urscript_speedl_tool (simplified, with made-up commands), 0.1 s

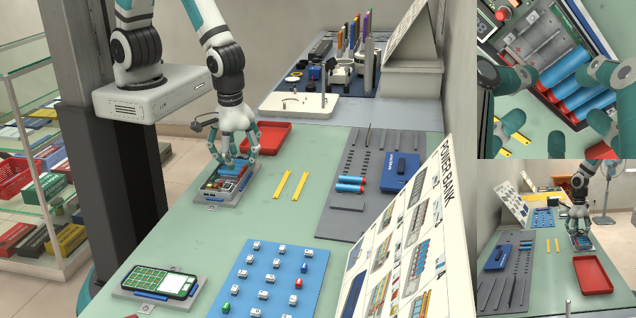R -39 516 1075, 3 100 7, 37 -8 93, 61, tips 0 -39 147, 37 -12 147, 22 31 147, -23 31 147, -36 -12 147. Base. Camera 1343, -3 44 90, 100 7 0

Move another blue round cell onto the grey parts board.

speedl(in_tool([0.050, 0.004, 0.034, -0.02, 0.00, -0.13]), a=5)
rq_move(156)
set_thumb([0.000, 0.000, 0.000])
set_index([0.000, 0.000, 0.000])
set_middle([0.000, 0.000, 0.000])
set_ring([0.000, 0.000, 0.000])
set_little([0.000, 0.000, 0.000])
set_base([0.000, 0.000, 0.00])
